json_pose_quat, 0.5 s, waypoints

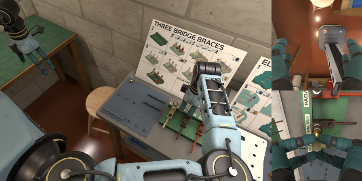R 516 -357 945, 0 0 -100, -100 0 0, 2, tips 19 -9 109, 19 9 109, -19 6 108, -19 -6 108. L 318 250 1047, 0 0 -100, 0 -100 0, 112, tips 19 66 131, 19 -66 131, -19 -66 131, -19 66 131. Base. Camera 93 -344 1553, 51 29 -81, 52 -86 2
{"right": {"position": [0.516, -0.357, 0.945], "rotation": [0.000, 0.706, -0.708, 0.003], "gripper": 0.002, "thumb": [0.019, -0.009, 0.109], "index": [0.019, 0.009, 0.109], "middle": [-0.019, 0.006, 0.108], "ring": [-0.019, -0.006, 0.108]}, "left": {"position": [0.318, 0.250, 1.047], "rotation": [0.000, 1.000, 0.000, -0.001], "gripper": 0.112, "thumb": [0.019, 0.066, 0.131], "index": [0.019, -0.066, 0.131], "middle": [-0.019, -0.066, 0.131], "ring": [-0.019, 0.066, 0.131]}, "base": [0.000, 0.000, 0.000]}

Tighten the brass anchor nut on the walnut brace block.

{"right": {"position": [0.533, -0.369, 0.944], "rotation": [-0.001, 0.190, -0.982, 0.002], "gripper": 0.000, "thumb": [0.019, -0.004, 0.106], "index": [0.019, 0.002, 0.104], "middle": [-0.019, 0.001, 0.105], "ring": [-0.019, -0.001, 0.105]}}
